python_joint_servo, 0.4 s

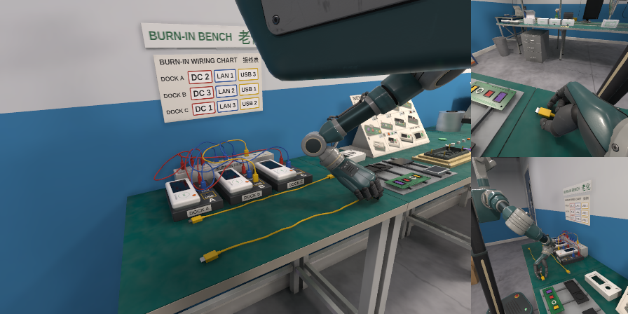R joints -4 70 -40 99 65 -102 -123, 156 -469 15, -20 -54 -82, -94 35 0, 14, tips 16 27 125, 15 68 125, 6 43 74, -10 40 66, -21 39 59. Torso joints 775. Base. Camera -6 211 345, 70 -64 -31, -69 -72 -7
arm.servo_j([-0.068, 1.227, -0.704, 1.719, 1.126, -1.778, -2.143])
arm.gripper.move(0.014)
arm.move_thumb(0.016, 0.027, 0.125)
arm.move_index(0.015, 0.068, 0.125)
arm.move_middle(0.006, 0.043, 0.074)
arm.move_ring(-0.010, 0.040, 0.066)
arm.move_little(-0.021, 0.039, 0.059)
torso.move(0.775)
base.move(0.000, 0.000, 0.000)

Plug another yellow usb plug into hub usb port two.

arm.servo_j([-0.069, 1.223, -0.707, 1.705, 1.121, -1.768, -2.153])
arm.gripper.move(0.007)
arm.move_thumb(0.015, 0.032, 0.125)
arm.move_index(0.015, 0.064, 0.126)
arm.move_middle(0.006, 0.043, 0.075)
arm.move_ring(-0.010, 0.041, 0.066)
